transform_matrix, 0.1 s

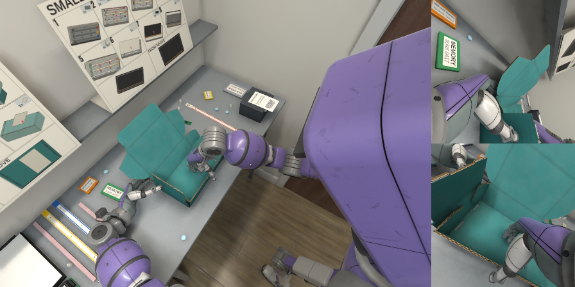R 510 -69 881, -32 -1 -95, 94 7 -32, 76, tips 15 0 125, 21 93 125, 4 89 125, -12 84 122. L 611 69 922, -31 -95 3, -85 29 44, 84, tips 15 4 124, 21 -96 125, 4 -95 125, -13 -96 122. Base. Camera 253 192 1620, 34 -44 -83, -79 -62 0
right matrix: -0.065 0.945 -0.322 0.510 0.998 0.066 -0.007 -0.069 0.014 -0.322 -0.947 0.881; gripper: 0.076; thumb: 0.015 0.000 0.125; index: 0.021 0.093 0.125; middle: 0.004 0.089 0.125; ring: -0.012 0.084 0.122
left matrix: 0.426 -0.850 -0.310 0.611 -0.114 0.289 -0.950 0.069 0.897 0.440 0.027 0.922; gripper: 0.084; thumb: 0.015 0.004 0.124; index: 0.021 -0.096 0.125; middle: 0.004 -0.095 0.125; ring: -0.013 -0.096 0.122
base: 0.000 0.000 0.000

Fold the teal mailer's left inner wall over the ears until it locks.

right matrix: -0.069 0.925 -0.373 0.504 0.998 0.064 -0.025 -0.071 0.001 -0.373 -0.928 0.868; gripper: 0.072; thumb: 0.015 0.002 0.125; index: 0.021 0.088 0.126; middle: 0.004 0.090 0.125
left matrix: 0.385 -0.869 -0.309 0.595 -0.112 0.288 -0.951 0.063 0.916 0.401 0.013 0.926; gripper: 0.077; thumb: 0.015 -0.001 0.124; index: 0.021 -0.095 0.125; middle: 0.004 -0.090 0.125; ring: -0.013 -0.091 0.122
